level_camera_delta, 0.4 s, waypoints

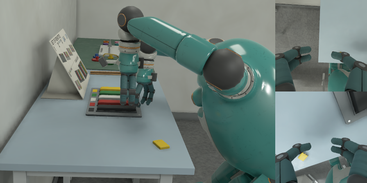R 42 452 1307, -4 99 -9, 42 10 90, 47, tips 0 -33 130, 12 31 131, -12 32 131. L -13 336 999, 0 100 0, -5 0 100, 47, tips 0 33 130, 12 -31 131, -12 -32 131. Base. Camera 537, 2 29 96, 100 -6 0

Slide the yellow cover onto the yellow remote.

R546501396506552495501t500499500i500501501m500500500 L501500500500500500501t500499500i500499501m500500501 B500500500
